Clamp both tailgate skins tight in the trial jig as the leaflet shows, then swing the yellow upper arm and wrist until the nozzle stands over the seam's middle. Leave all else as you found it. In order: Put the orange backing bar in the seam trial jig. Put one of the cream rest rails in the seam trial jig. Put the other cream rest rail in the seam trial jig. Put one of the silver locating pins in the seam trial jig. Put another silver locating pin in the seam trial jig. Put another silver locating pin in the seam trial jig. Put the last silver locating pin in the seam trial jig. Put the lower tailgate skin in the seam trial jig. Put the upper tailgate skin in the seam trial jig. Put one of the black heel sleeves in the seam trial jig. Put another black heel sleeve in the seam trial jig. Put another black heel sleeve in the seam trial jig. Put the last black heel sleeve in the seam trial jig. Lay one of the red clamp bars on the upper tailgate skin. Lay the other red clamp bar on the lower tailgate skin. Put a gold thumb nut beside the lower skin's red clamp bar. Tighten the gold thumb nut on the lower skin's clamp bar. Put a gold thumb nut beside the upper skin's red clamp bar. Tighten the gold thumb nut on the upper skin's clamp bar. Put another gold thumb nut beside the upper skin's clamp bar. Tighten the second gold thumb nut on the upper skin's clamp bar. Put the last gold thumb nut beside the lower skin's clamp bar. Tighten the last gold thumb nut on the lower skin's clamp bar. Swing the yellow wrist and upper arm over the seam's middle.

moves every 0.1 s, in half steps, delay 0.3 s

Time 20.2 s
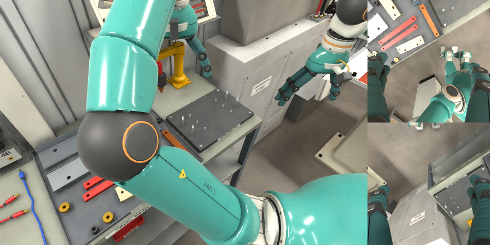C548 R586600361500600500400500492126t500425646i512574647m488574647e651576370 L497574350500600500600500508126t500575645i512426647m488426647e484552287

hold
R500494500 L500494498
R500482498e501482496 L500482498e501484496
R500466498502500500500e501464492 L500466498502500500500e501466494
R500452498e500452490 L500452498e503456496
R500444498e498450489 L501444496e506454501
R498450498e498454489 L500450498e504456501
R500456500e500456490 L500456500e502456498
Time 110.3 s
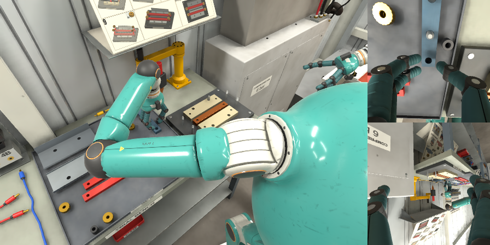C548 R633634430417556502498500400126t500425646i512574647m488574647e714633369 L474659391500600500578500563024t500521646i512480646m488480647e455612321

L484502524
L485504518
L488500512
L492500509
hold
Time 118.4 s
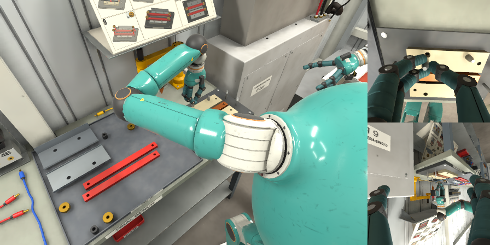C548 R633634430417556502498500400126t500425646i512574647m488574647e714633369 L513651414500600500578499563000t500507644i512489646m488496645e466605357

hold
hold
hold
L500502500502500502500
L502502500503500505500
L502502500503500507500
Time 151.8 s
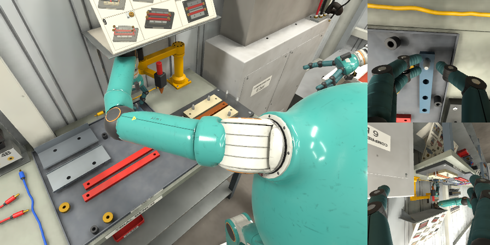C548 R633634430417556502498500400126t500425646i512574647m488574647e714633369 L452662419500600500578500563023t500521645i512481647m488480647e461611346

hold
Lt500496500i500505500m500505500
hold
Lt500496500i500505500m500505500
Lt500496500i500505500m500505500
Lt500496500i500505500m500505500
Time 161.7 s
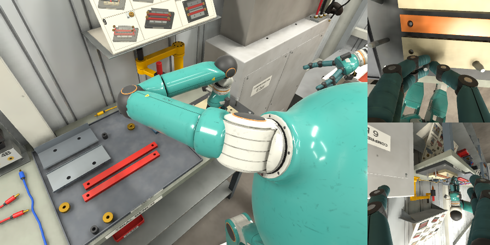C548 R633634430417556502498500400126t500425646i512574647m488574647e714633369 L532657390496600496578506563000t500509644i512494646m488493646e468605360

hold
Lt500495498i500503498m500504498
Lt500502500i500497500m500497500
Lt500509501i500489501m500490501
Lt500511501i500487501m500488501
Lt500510501i500487501m500488501
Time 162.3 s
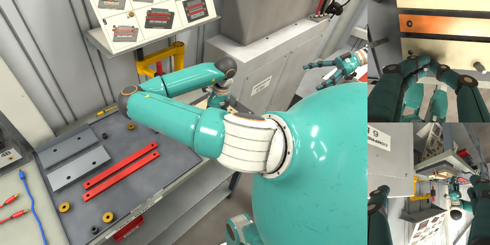C548 R633634430417556502498500400126t500425646i512574647m488574647e714633369 L532657390496600496578506563000t500509645i512494646m488493646e468605360

Lm500493500
Lt500502500i500497500m500497500
hold
Li500501500m500501500
hold
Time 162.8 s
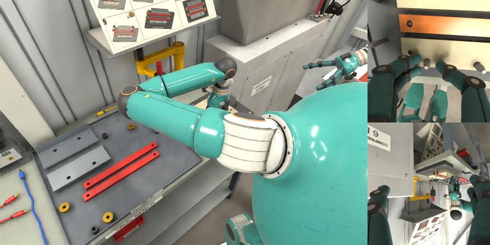C548 R633634430417556502498500400126t500425646i512574647m488574647e714633369 L532657390496600496578506563023t500520646i512480647m488480647e468605360

hold
L500498500t500508500i500492500m500492500
L500496500t500517500i500483500m500483500
L500490500502500498500t500524500i500476500m500476500
L500486500t500527500i500473500m500473500
L498482498503500496500t500520500i500480500m500479500
L496480497503500496500
L492480499503500496500i500495499m500495499
L488482498503498496500
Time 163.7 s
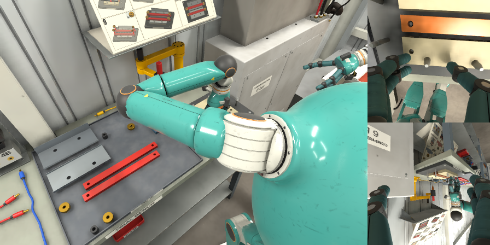C548 R633634430417556502498500400126t500425646i512574647m488574647e714633369 L532655390497600497578504563075t500547646i512455647m488455647e467604359

L478488496503496496500
L467492492500494498500
L457492489500492500500
L453492488500492500500
L451496487500490500500
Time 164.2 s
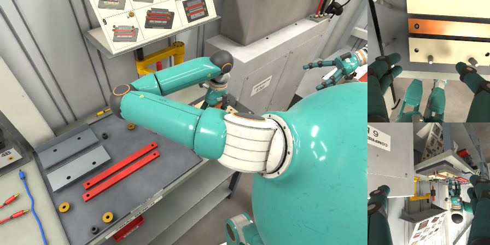C548 R633634430417556502498500400126t500425646i512574647m488574647e714633369 L528650389500600500577500564090t500554646i512447646m488447647e462600353

L449496487500488500500
L446496484500482500500
L440498482500476500500
L437500479500474502500
L433500478500472502500
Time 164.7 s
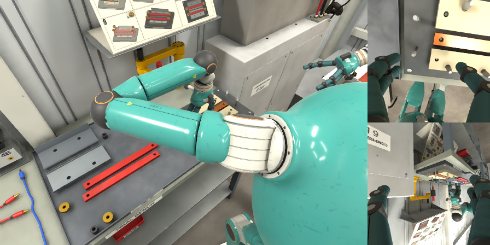C548 R633634430417556502498500400126t500425646i512574647m488574647e714633369 L515649386500600500570500572090t500554646i512447646m488447647e455594338

L431500478500470500500
L429502477500468500500
L431500478500468500500
L433498474500470500500
L435500475500470500500
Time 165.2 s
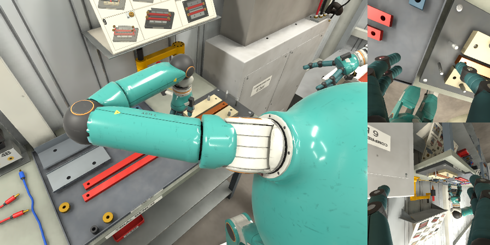C548 R633634430417556502498500400126t500425646i512574647m488574647e714633369 L495649379500600500546500589090t500554646i512447646m488447647e452582319

L435502477500470500500
L433502476500470500500
L433502474500470500500
L435500475498470500500
L439500477498470500500
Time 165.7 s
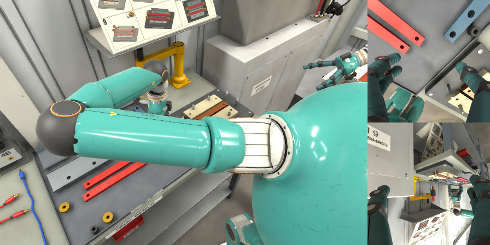C548 R633634430417556502498500400126t500425646i512574647m488574647e714633369 L479649373500600500521500598090t500554646i512447646m488447647e455568304

L439504477498470500500
L439506477498472502500
L435504475498472502500
L435502475500470500500e509488485
L436502473500470500500
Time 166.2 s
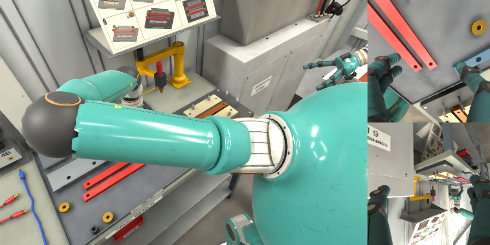C548 R633634430417556502498500400126t500425646i512574647m488574647e714633369 L461650366501600499493501600090t500554646i512447646m488447647e459559299

L438504473498472500500
L438506473498472500500
L437506477498470500500
L435506477498470502500
L437506475498472502500
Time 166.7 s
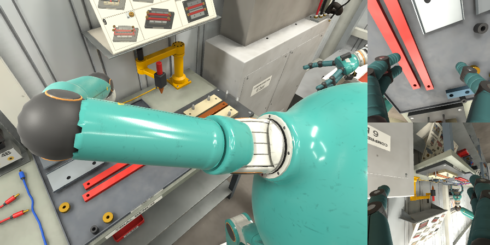C548 R633634430417556502498500400126t500425646i512574647m488574647e714633369 L442651358502600498463503593090t500554646i512447646m488447647e461557296

L439506475500474500500
L443506478500478500500
L450510481500484500500
L458514487498490500500
L463514490
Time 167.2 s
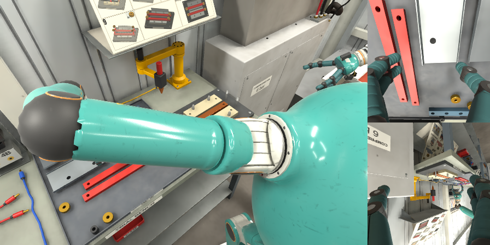C548 R633634430417556502498500400126t500425646i512574647m488574647e714633369 L427652352503600498442503582090t500554646i512447646m488447647e460559297

L467514490
L471512491
L475512492
L481508493
L487504494
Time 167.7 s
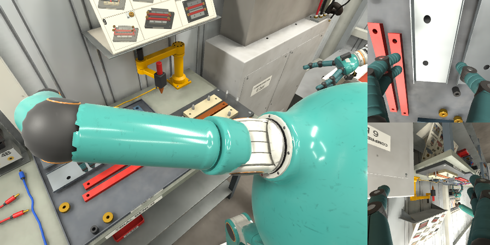C548 R633634430417556502498500400126t500425646i512574647m488574647e714633369 L416656348503600497437504578090t500554646i512447646m488447647e457564299

hold
hold
hold
Lt500501500i500499500m500499500
Lt500507501i500494501m500494501
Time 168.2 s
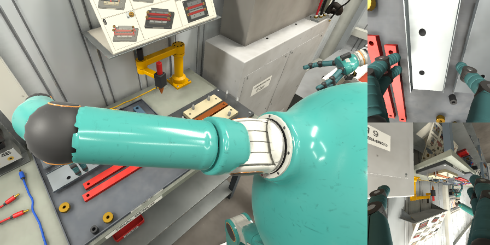C548 R633634430417556502498500400126t500425646i512574647m488574647e714633369 L413657347503600497437504578090t500554646i512447646m488447647e457565300

Lt500514501i500486501m500486501
Lt500517500i500486501m500483500
Lt500511500i500486500m500486500
Lt500508499i500491499m500492499
Lt500504499
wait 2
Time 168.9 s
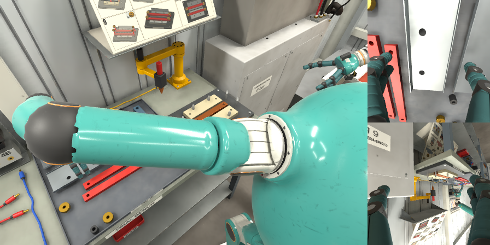C548 R633634430417556502498500400126t500425646i512574647m488574647e714633369 L413657347503600497437504578126t500572646i512428647m488427647e457565300

hold
hold
hold
Le499504494
hold
hold
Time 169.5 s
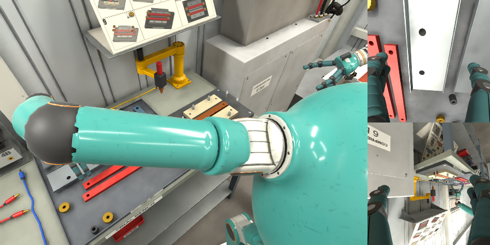C548 R633634430417556502498500400126t500425646i512574647m488574647e714633369 L413657347503600497437504578126t500575645i512426647m488426647e457565300

L500502498
Le501504494
hold
hold
hold
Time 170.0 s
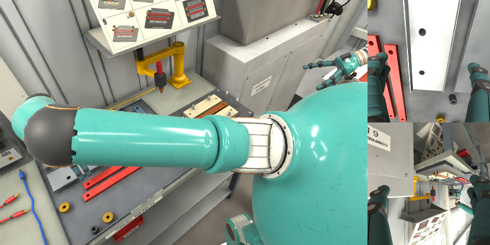C548 R633634430417556502498500400126t500425646i512574647m488574647e714633369 L413657346503600497437504578126t500575645i512426647m488426647e456566299

Le499506494
hold
hold
hold
Le499506494
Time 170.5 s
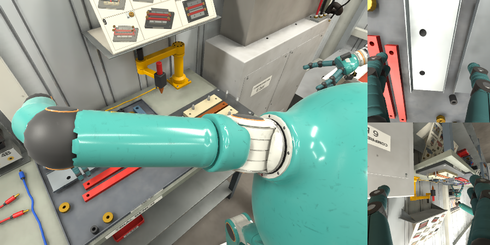C548 R633634430417556502498500400126t500425646i512574647m488574647e714633369 L413657347503600497437504578126t500575645i512426647m488426647e456567298

hold
hold
Le499508494
hold
hold
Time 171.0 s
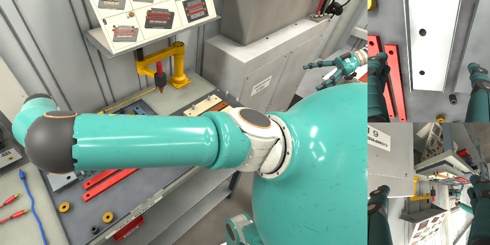C548 R633634430417556502498500400126t500425646i512574647m488574647e714633369 L413657347503600497437504578126t500575645i512426647m488426647e456568298

Le499506494
hold
hold
hold
hold
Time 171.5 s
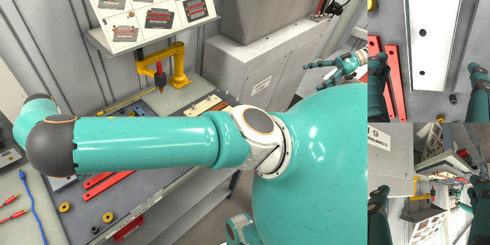C548 R633634430417556502498500400126t500425646i512574647m488574647e714633370 L413657347503600497437504578126t500575645i512426647m488426647e456570296

Lt500494500i500506500m500506500
L500502500t500488500i500512500m500512500
L500506500t500488500i500512500m500512500
L500508500t500490500i500511500m500511500
L498510500502500502500t500493500i500510500m500510500
L498512500t500494500i500504500m500504500
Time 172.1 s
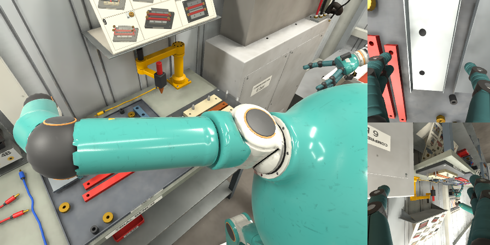C548 R633634430417556502498500400126t500425646i512574647m488574647e714633370 L413658347503600497437504578111t500565646i512437647m488437647e456570297

L500512500t500495500i500504500m500504500
L500512500t500504500i500501500m500501500
L500514500t500500501i500505500m500505500
L500514500t500498500i500502500m500502500
L498514500t500498500i500501500m500501500
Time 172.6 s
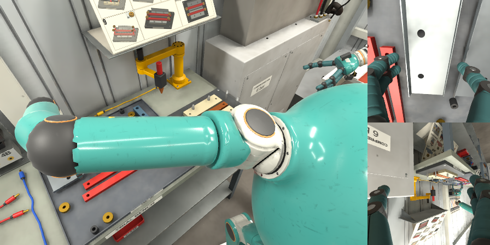C548 R633634430417556502498500400126t500425646i512574647m488574647e714633370 L412661347502600497437503578095t500557646i512445647m488445647e456570298

L498512500t500494499i500503500m500503500
L500508500t500500499i500501500m500501500
Lt500496500i500503500m500503500
L500502500t500500499i500499500m500499500
hold
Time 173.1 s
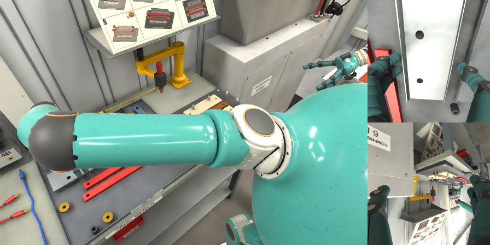C548 R633634430417556502498500400126t500425646i512574647m488574647e714633370 L412664347502600497437503578089t500555646i512448647m488449647e456570300

Lt500501500m500498500
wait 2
L500502500
L500506500
L500508498
L500506498
hold
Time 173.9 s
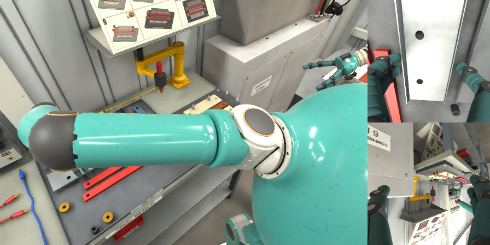C548 R633634430417556502498500400126t500425646i512574647m488574647e714633370 L412665347502600498437503578090t500554646i512448647m488447647e455570300

hold
Lt500495500i500504500m500504500
Lt500494500
Li500504500m500504500
Lt500501500i500504500m500505500
Li500499500
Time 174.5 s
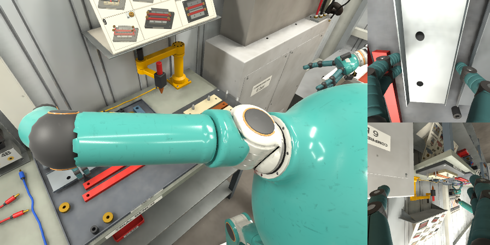C548 R633634430417556502498500400126t500425646i512574647m488574647e714633370 L412666346502600498437503578084t500551646i512450647m488450647e455570301

Lt500495500i500504500
Lt500487500i500508500m500507500
Lt500481499i500514500m500511500
Li500513500m500512500
Lt500482498i500515499m500514499
L500502500t500482499m500514499
hold
L500496500
L500492500
L500488500
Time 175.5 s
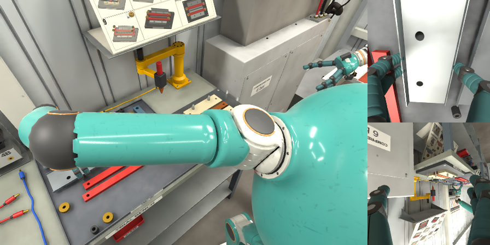C548 R633634430417556502498500400126t500425646i512574647m488574647e714633370 L412666346502600498437503578080t500550645i512453647m488453647e455570300

L500488500
L500488500t500482498i500515499m500515499
L500488500t500483497i500515498m500515498
L500492500t500486497i500515498m500515498
Lt500487497i500514498m500514498
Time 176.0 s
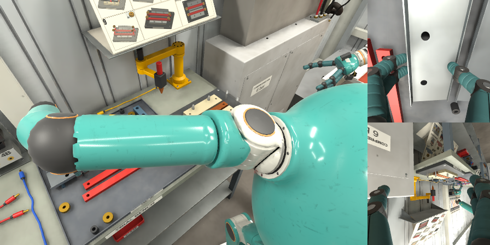C548 R633634430417556502498500400126t500425646i512574647m488574647e714633370 L412662346502600498437503578048t500532644i512466646m488466646e456570299

Lt500502503i500499502m500499502
Lt500502503i500500502m500500502
Lt500502503i500500502m500501502
Lt500497501m500503501
Lt500496500i500504500m500504500
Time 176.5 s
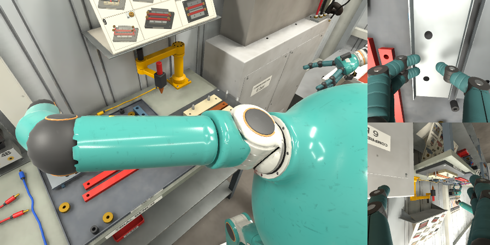C548 R633634430417556502498500400126t500425646i512574647m488574647e714633370 L412662346502600498437503578031t500524644i512476646m488475646e456570298

Lt500496500i500504500m500505500
Lt500496500i500504500m500505500
Lt500496500i500504500m500505500
Lt500496500i500504500m500505500
Lt500496500i500504500m500505500
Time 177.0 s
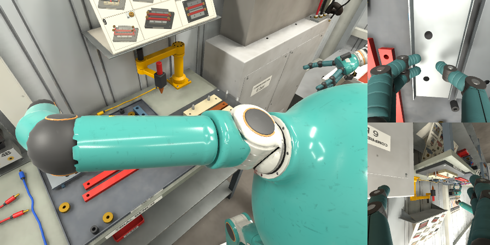C548 R633634430417556502498500400126t500425646i512574647m488574647e714633370 L412662346502600497437503578021t500519645i512481646m488481646e456570298

Lt500496500i500504500m500505500
Lt500496500i500504500m500505500
Lt500496500i500504500m500505500
Lt500496500i500504500m500505500
Lt500496500i500504500m500505500
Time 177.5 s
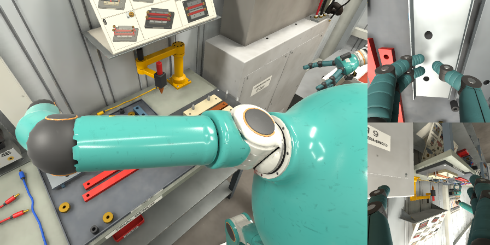C548 R633634430417556502498500400126t500425646i512574647m488574647e714633370 L412662346502600498437503578009t500513645i512486646m488488647e456570298

Lt500498500i500502500m500502500
Lt500511500i500491500m500488500
L500498498t500521500i500482500m500479500
L503496496t500527500i500474500m500473500
L507494495t500529500i500472500m500471500
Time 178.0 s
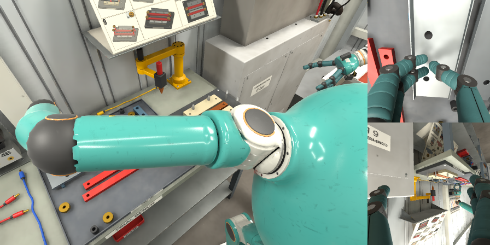C548 R633634430417556502498500400126t500425646i512574647m488574647e714633370 L412662346502600498437503578003t500510645i512489646m488491647e456570298

L508492491t500528500i500471500m500470500
L508492489498500498500t500521500i500478500m500477500
L508492489e503494494
L508492489498500498500
L509494483496500497500
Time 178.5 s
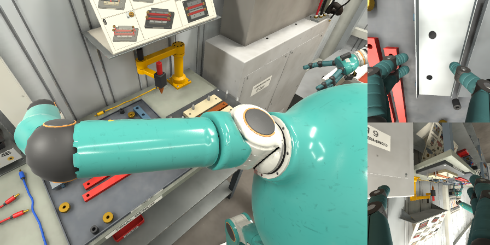C548 R633634430417556502498500400126t500425646i512574647m488574647e714633370 L414660344503600497437504578087t500553646i512449647m488449647e457570295

L513494484496500497500
L516498480496500497500
L518500479496500497500
L518502477494500497500
L516502476495500495500
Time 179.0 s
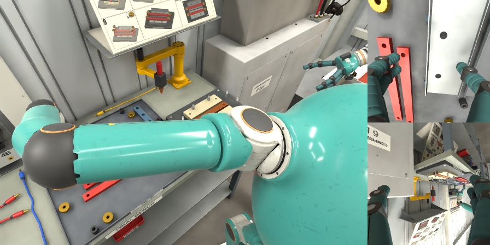C548 R633634430417556502498500400126t500425646i512574647m488574647e714633370 L418658340505600494437508578092t500555646i512446647m488445647e458569291

L514502478495500495500
L513502482
L511504486496500497500
L508506489
L505510495
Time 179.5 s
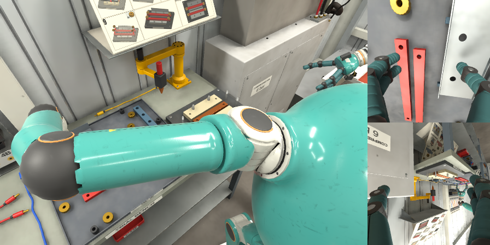C548 R633634430417556502498500400126t500425646i512574647m488574647e714633370 L422659334508599490438512577093t500555646i512446647m488445647e459569287

L502512498
L502512500
L502510500
L502508500
L500506500
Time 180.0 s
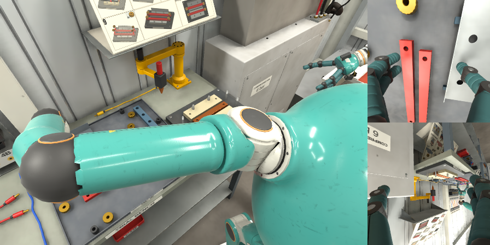C548 R633634430417556502498500400126t500425646i512574647m488574647e714633370 L423662333509599489438514577093t500555646i512446647m488445647e459569288

L500504500
hold
hold
L503500496
L505500493
L505500493
